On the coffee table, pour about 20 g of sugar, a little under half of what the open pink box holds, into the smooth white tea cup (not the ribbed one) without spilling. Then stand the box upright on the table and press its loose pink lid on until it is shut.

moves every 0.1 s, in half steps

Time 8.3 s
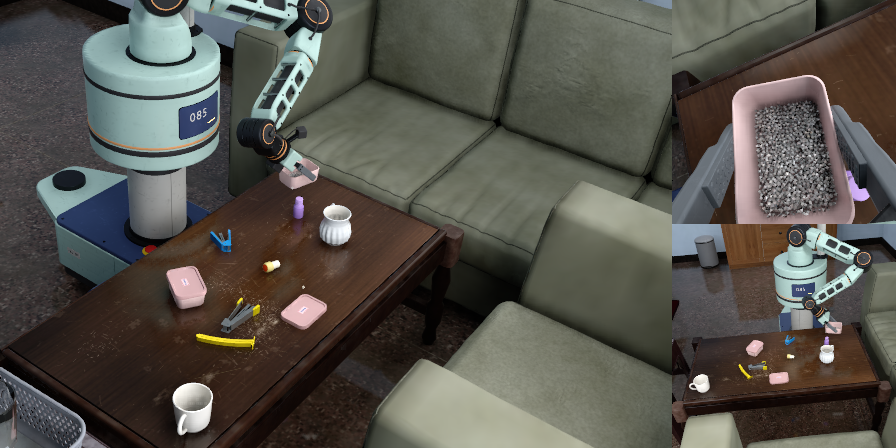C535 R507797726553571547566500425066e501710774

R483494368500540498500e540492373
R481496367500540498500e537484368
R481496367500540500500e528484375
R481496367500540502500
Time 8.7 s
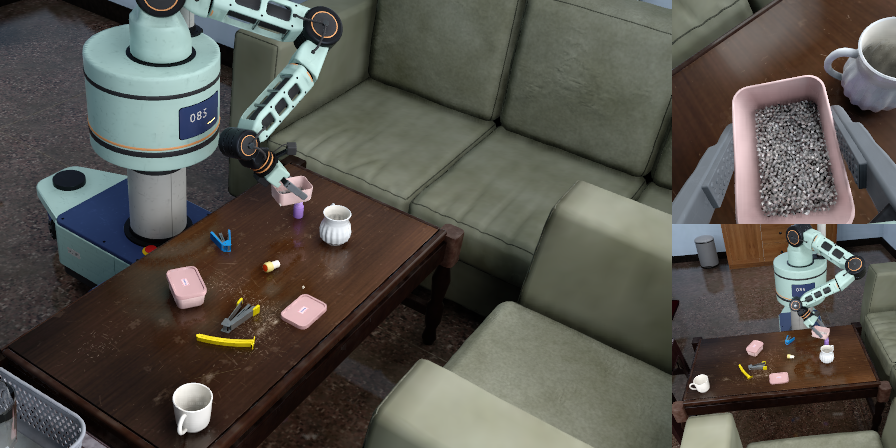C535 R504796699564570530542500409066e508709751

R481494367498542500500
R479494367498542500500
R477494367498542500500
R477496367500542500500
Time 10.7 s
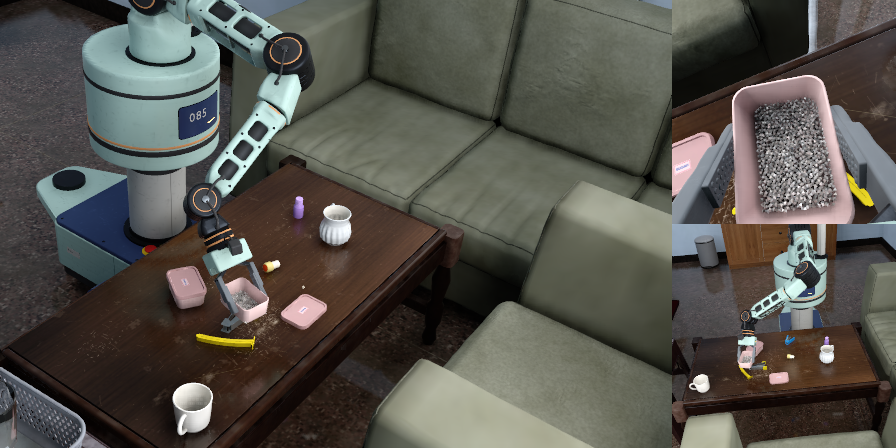C535 R482792580548571448427500432066e491698679

R474494372500542500500
R473494374502542498500
R473494378509540497500
R470494386515538494500
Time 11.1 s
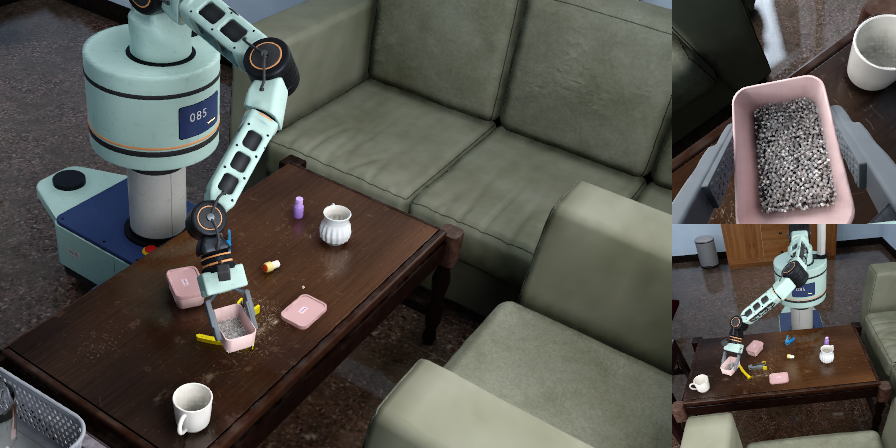C535 R477792554532572438410502456066e481697667

R474490397520534491500
R478488411522530489500
R486488433518522491500
R489492452513516492500
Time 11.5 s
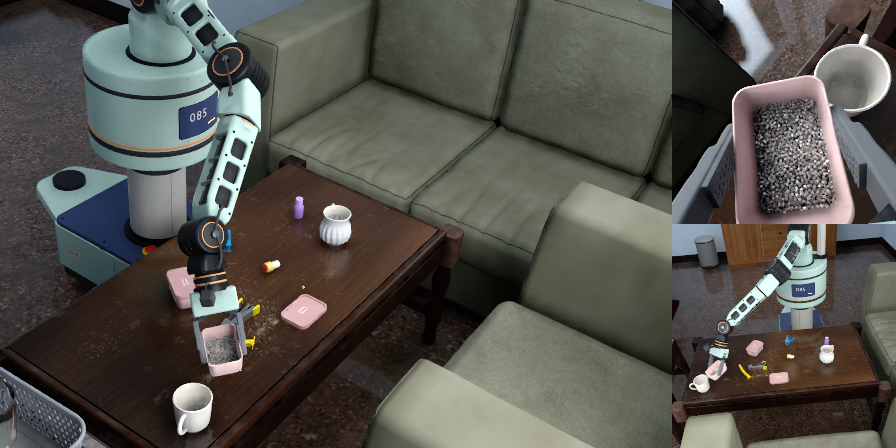C535 R473791538525577442404511473066e465696653

R496494475
R498496489505504497500
hold
hold
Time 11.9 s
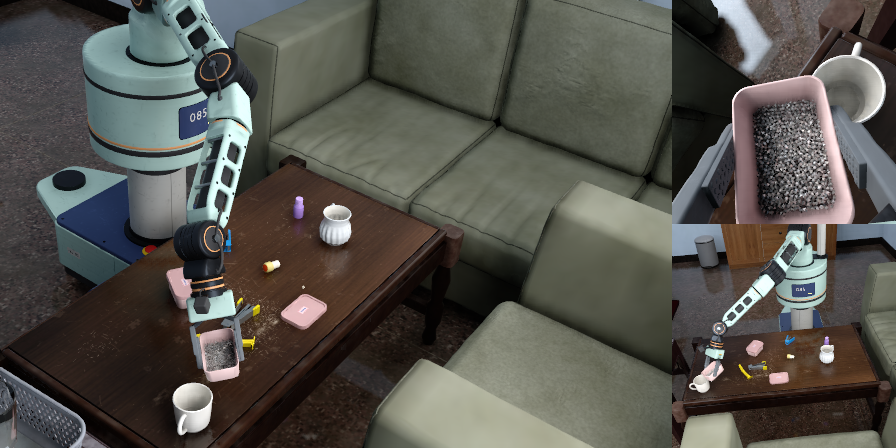C535 R472790534524579444403515479066e460698651

hold
R502498500
hold
hold
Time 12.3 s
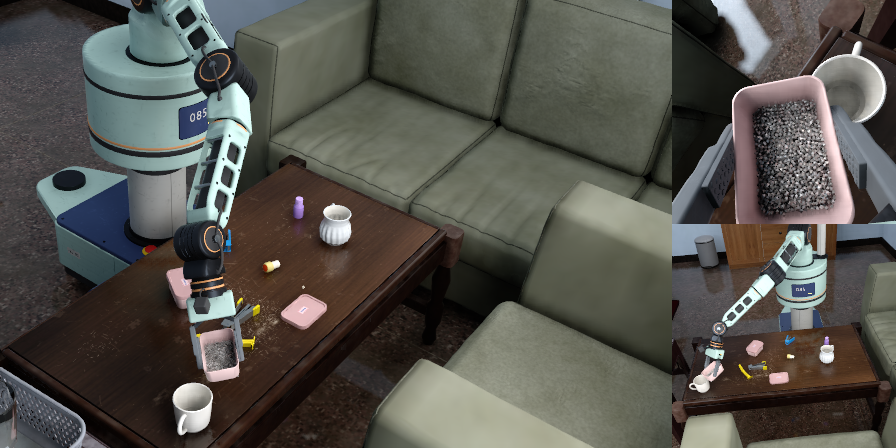C535 R472790534524579444403515479066e460698651

R500498500503506496500
R498500500507514491500
R496500499512522486500
R496500501517528482500
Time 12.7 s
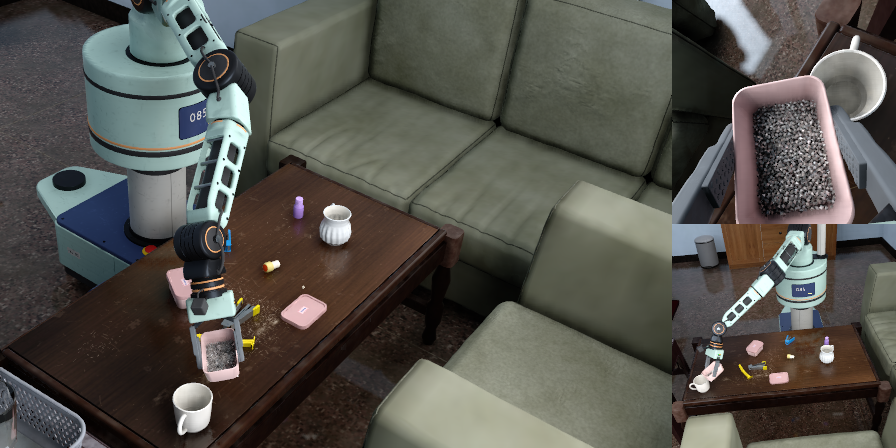C535 R472790534524580445403519484066e459698650

R496498501520532479500
R496496499522534479500
R494498499522534479500
R498498500522532479500
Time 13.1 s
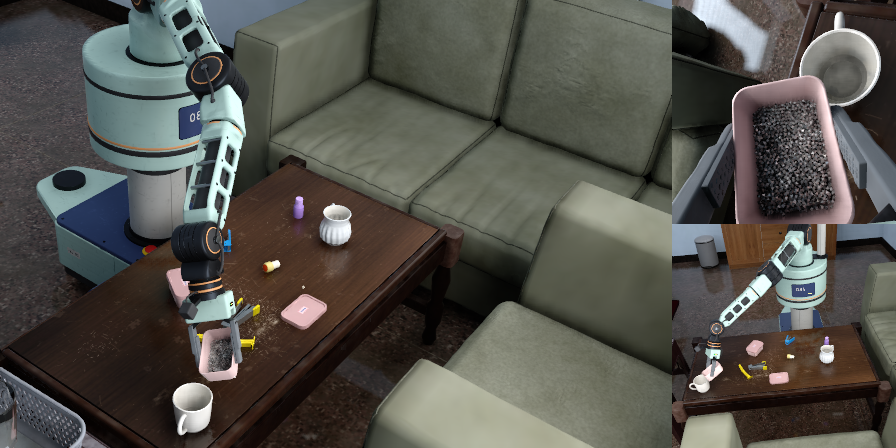C535 R471790534524584452406532510066e455700649

R498498500520532477500
R498496500518532477500
R498496498514534476500
R499496496512534476500
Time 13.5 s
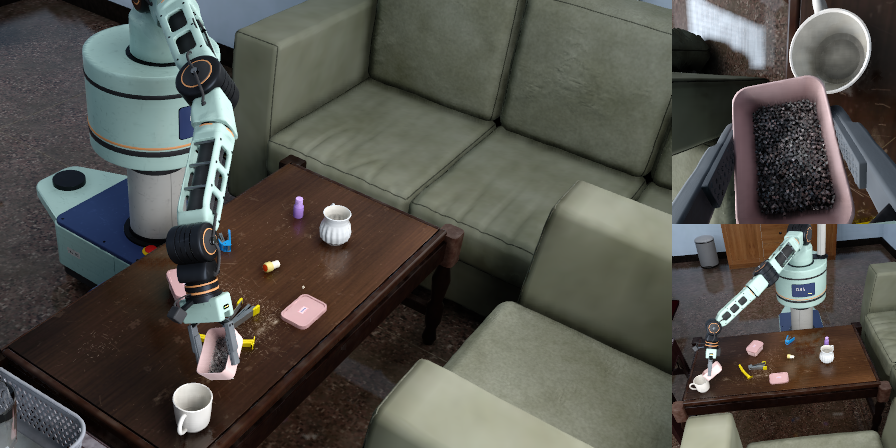C535 R471790534527586456416543533066e451701647

R501496496510536473500
R499496496510536473500
R499494494508536473500
R497496491508534475500
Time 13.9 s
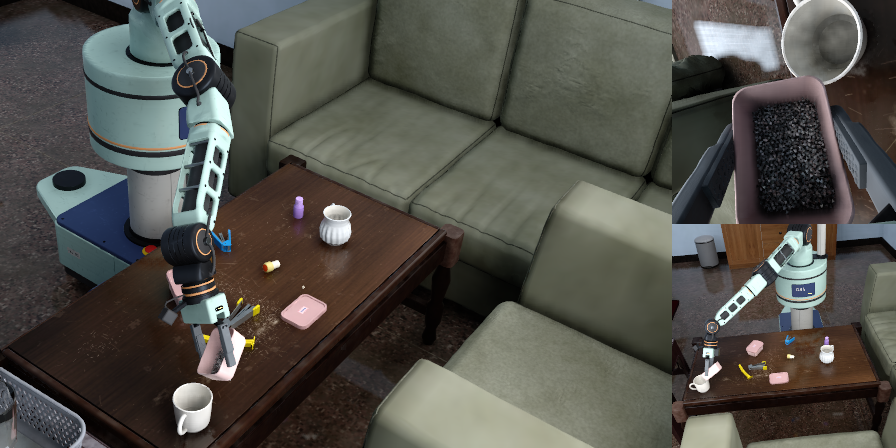C535 R471789533530584456431552551066e449701646

R498496488506534475500
R499498484502534474500
R497498481500536472500
R493498479500536472500
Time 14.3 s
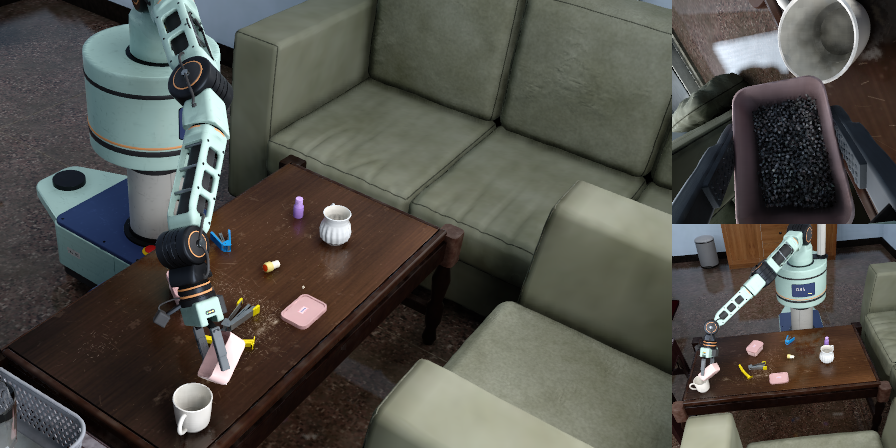C535 R471789530534580450457560567066e447701645

R493498479500536472500
R495498479498534473500
R495500479496534473500
R494500477494534475500
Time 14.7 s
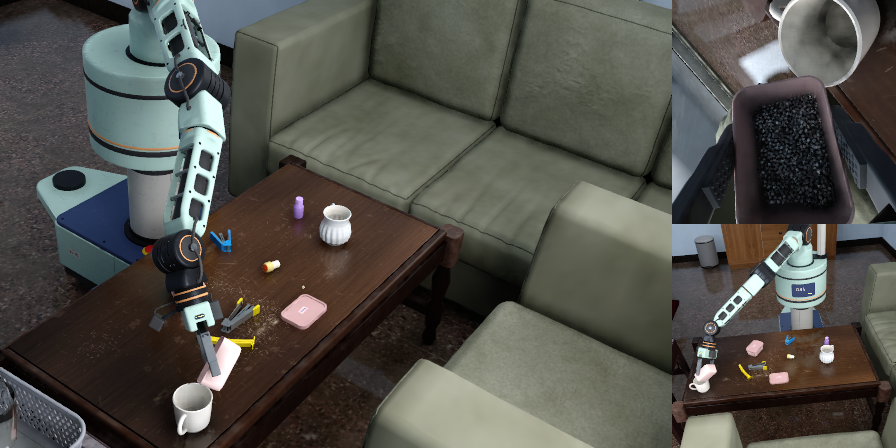C535 R470789526535574443480565573066e446702645

R492502476494534475500
R491502478494530477500
R493502483495522481500
R494500487494514485500
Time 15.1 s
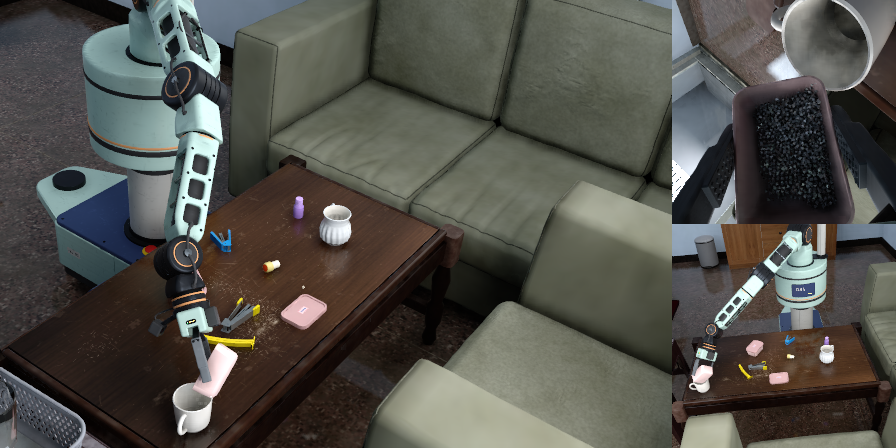C535 R468790522534567434505569572066e444704645

R497498493494506487500
R499496496494502489500
R498496498496500489500
R499498496496500489500
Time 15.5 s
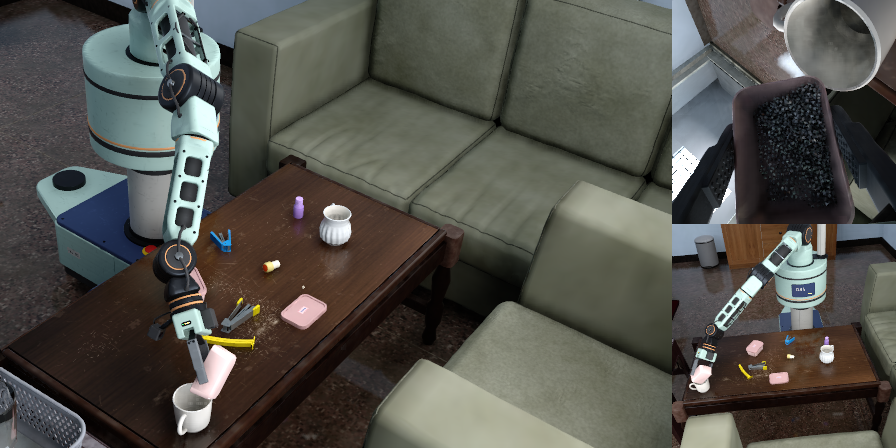C535 R468790521536562430514570570066e442705644

R496498497496500489500
R496498497496500489500
R498498498495500491500
R498498498497500491500
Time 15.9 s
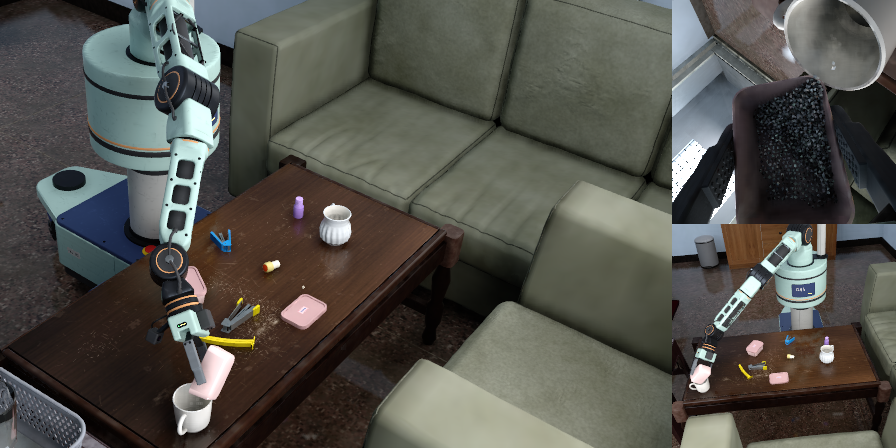C535 R468789520541557429519571568066e440706644

R498498498497500491500
R498498500497500491500
R496496499495500491500
R496498499497500493500
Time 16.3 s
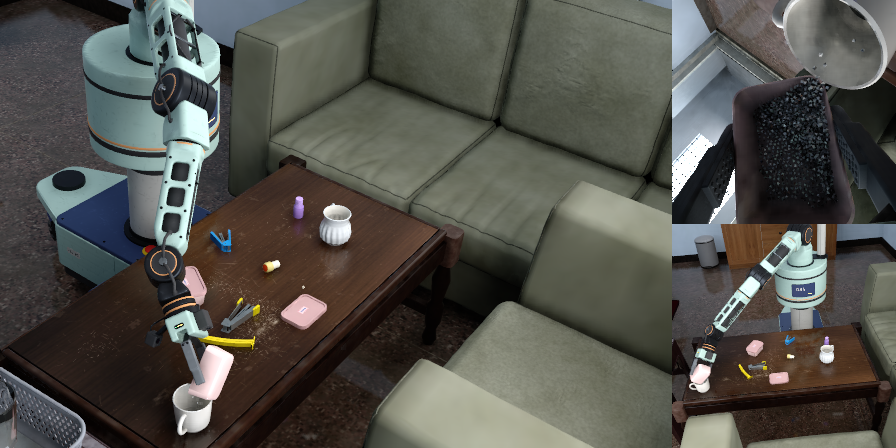C535 R467789520543554428523571567066e439707644

R496498499497500493500
R498498500497500493500
hold
R500496500
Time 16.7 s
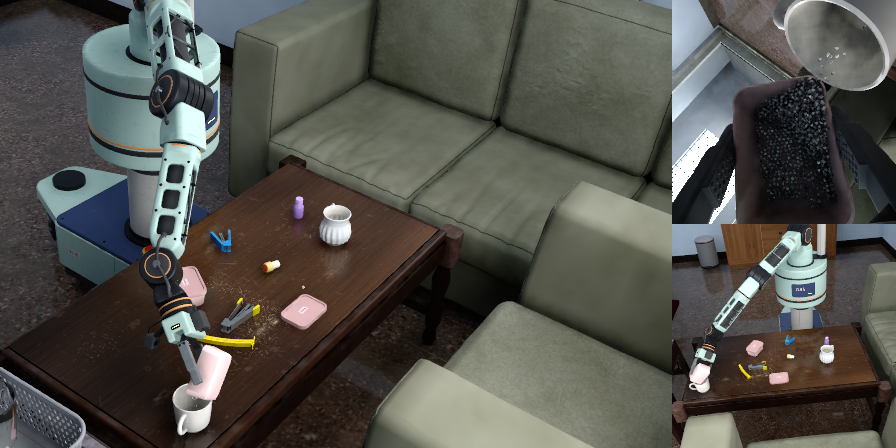C535 R467789520545551427526571565066e437708644

hold
hold
hold
R500500500500500498500
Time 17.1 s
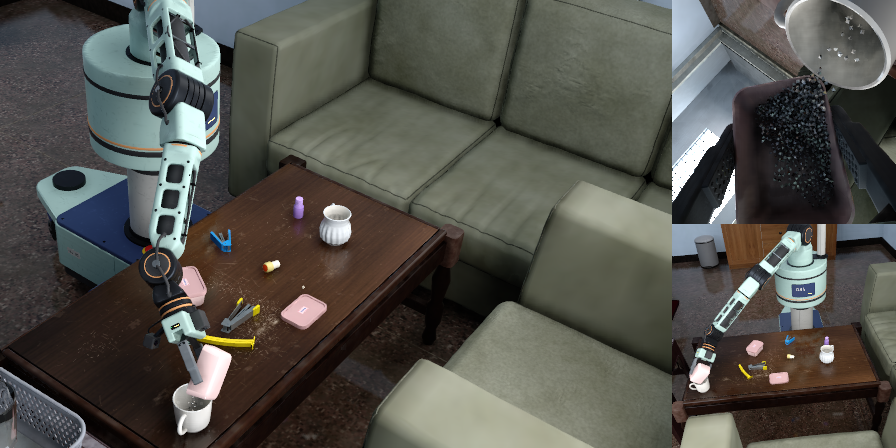C535 R467789520545551427526571565066e438708644

R500500500499500496500
hold
R498498502499498496500
hold
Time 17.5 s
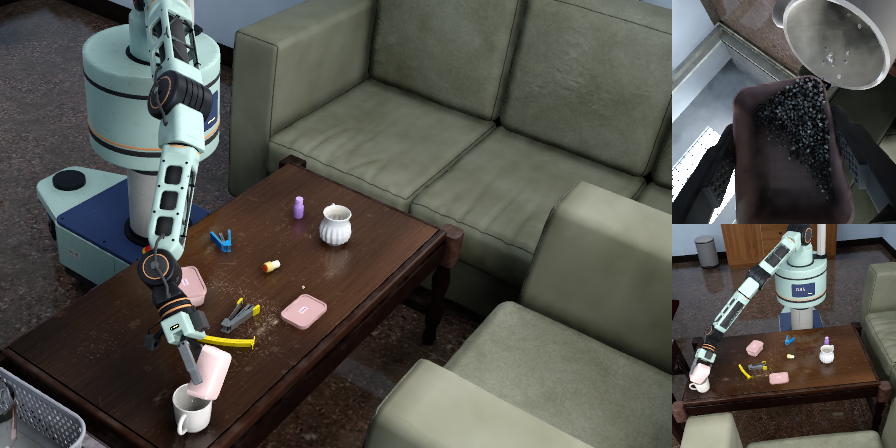C535 R467789520547549427527571565066e437708644

hold
hold
hold
hold
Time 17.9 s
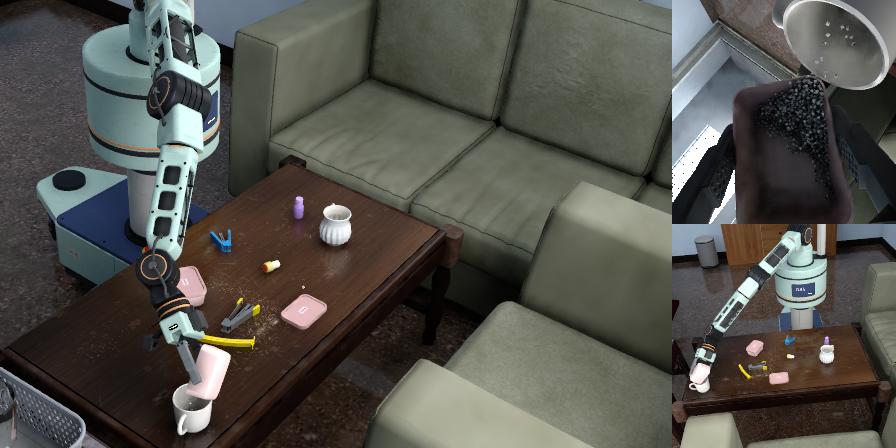C535 R466789520547549427527571565066e436709644

hold
R500498500498502498500
hold
hold
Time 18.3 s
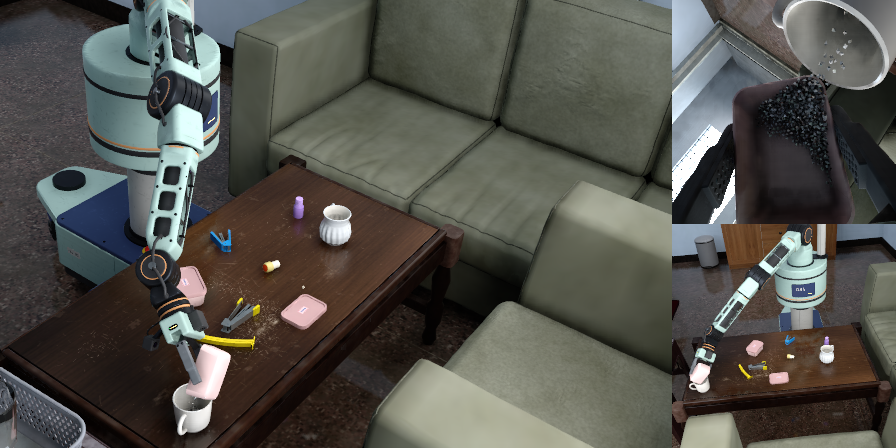C535 R466789520547548426529571564066e437709644

hold
hold
hold
hold
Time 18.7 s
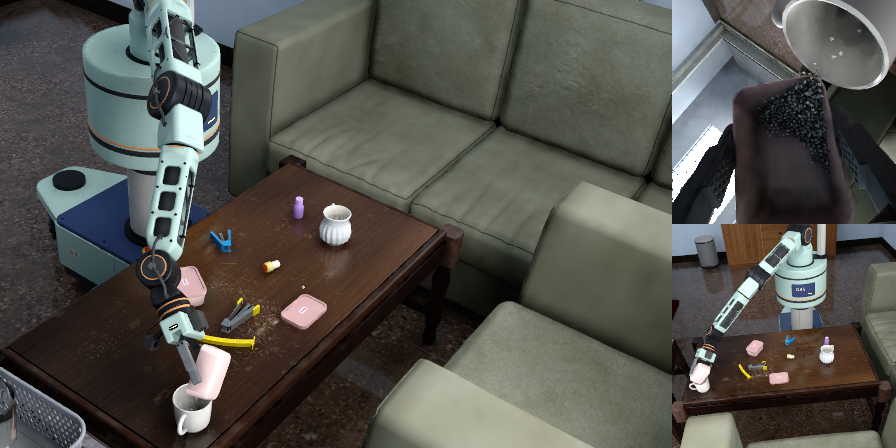C535 R467789520547548426529571564066e437709644

R498496500
hold
hold
hold
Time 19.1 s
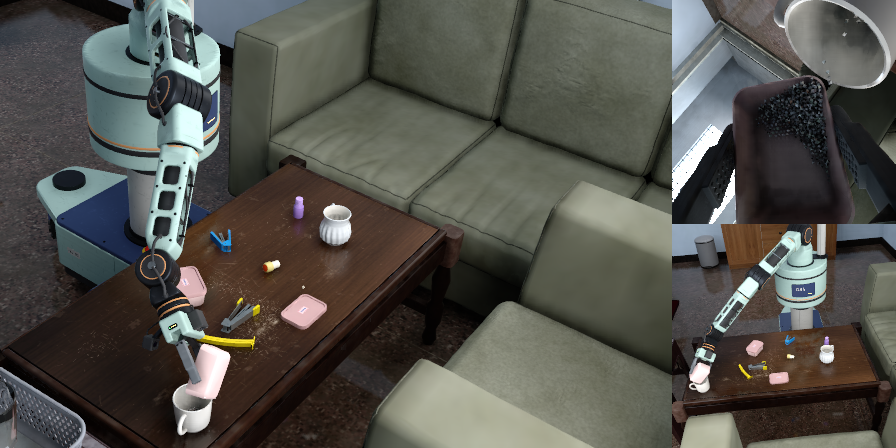C535 R466789520547548426529571564066e437708644

hold
R501498504503496507500
R505500507506494515500
R508498511508490526500
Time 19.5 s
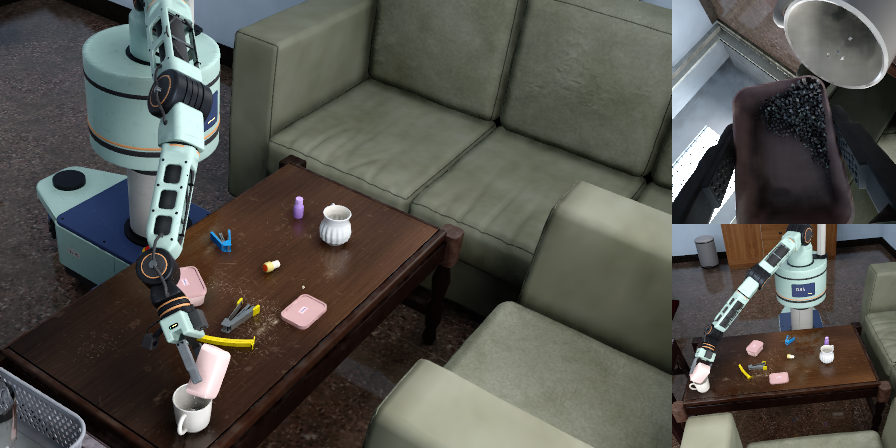C535 R467789520547551428525571566066e437707644

R510502516511488534500
R509500518512486536500
R508498515512486536500
R506498513511488530500
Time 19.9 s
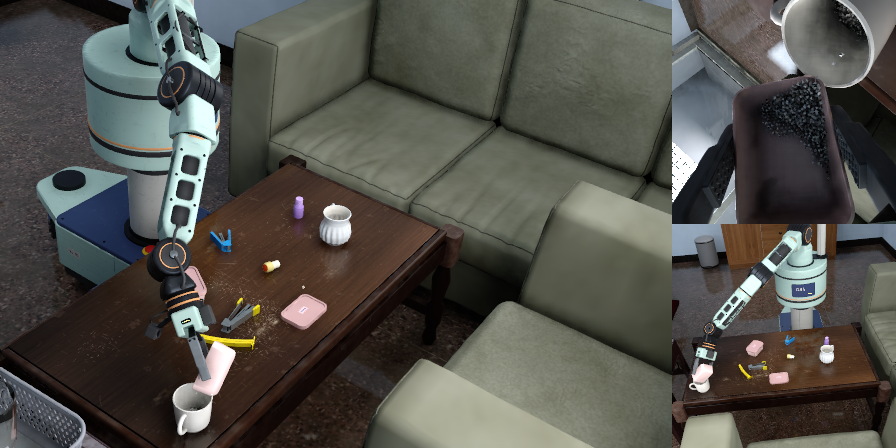C535 R468789523540565435504569572066e443703644

R503500509509492522500
R503500505504496513500
hold
R498498502
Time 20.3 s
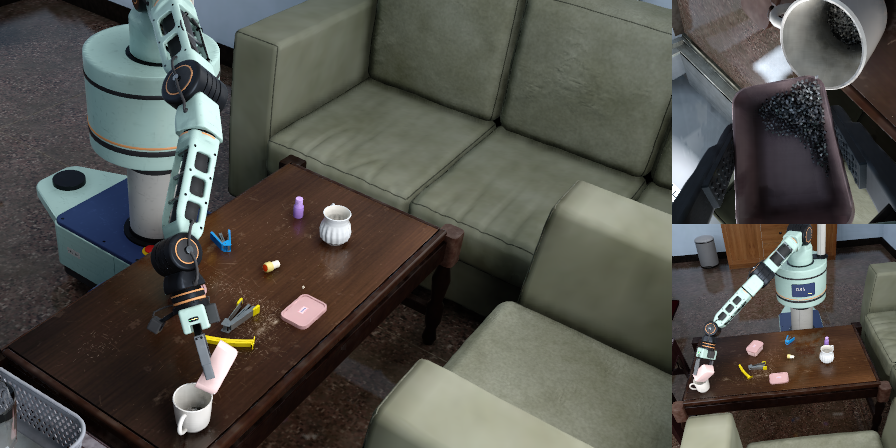C535 R468789524535571439494567574066e444703645

hold
hold
R504498501
hold
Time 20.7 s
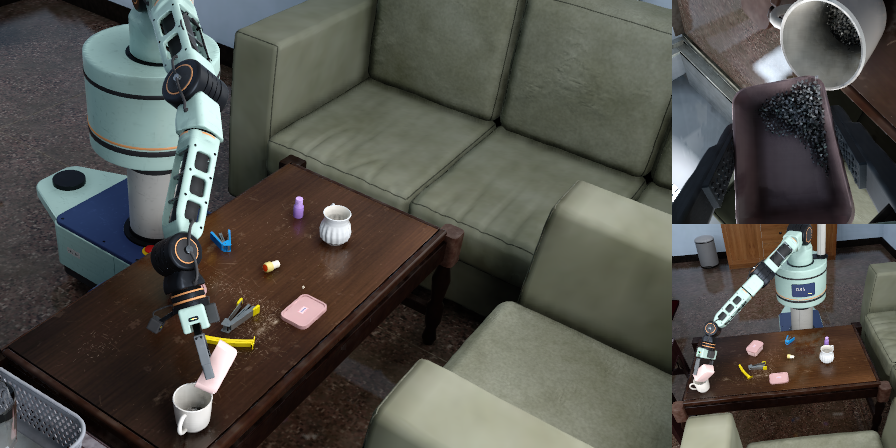C535 R469789524535571439494567574066e445703645

R503498505499494504500
R501500508500486510500
R502498514501478516500
R503498517501472522500
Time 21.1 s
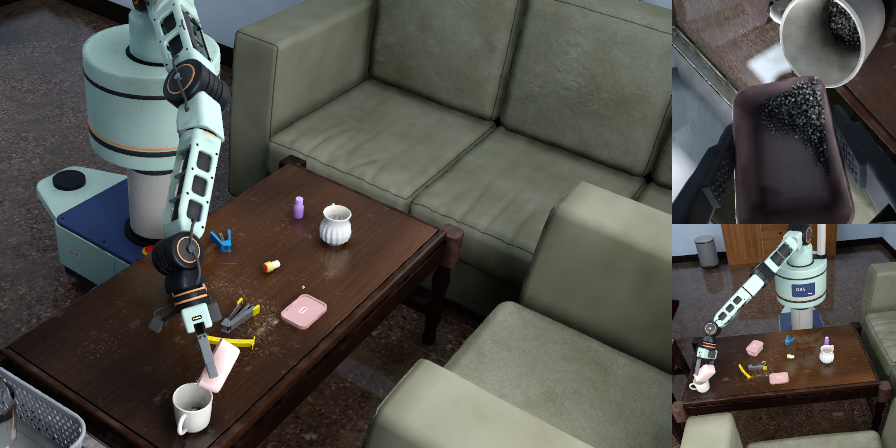C535 R469789525536573442485566574066e445702645

R505498521500468524500
R507498521500464526500
R506498523502464527500
R505498521502464529500
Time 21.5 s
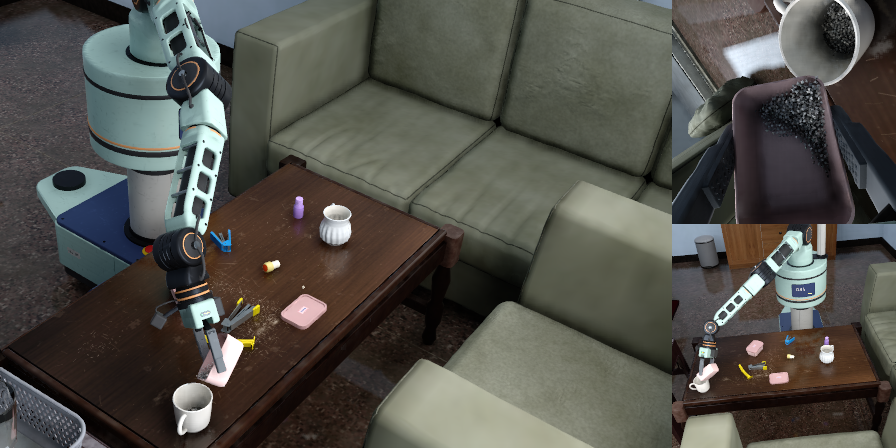C535 R470789529535579449460562568066e447701645

R503500519500466528500
R502500514498466528500
R500502512494466525500
R501502508492464525500
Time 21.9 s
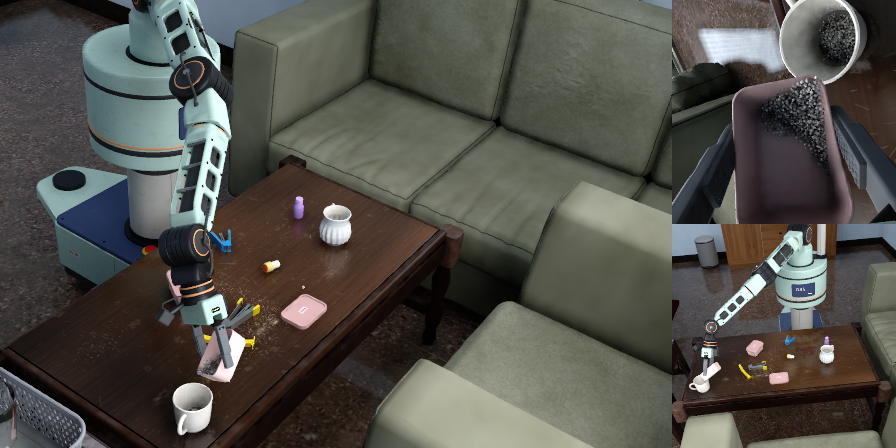C535 R471789532531584455436553555066e448701646

R499504504488464524500
R502504502488466524500
R500504502488466524500
R499502504488466524500
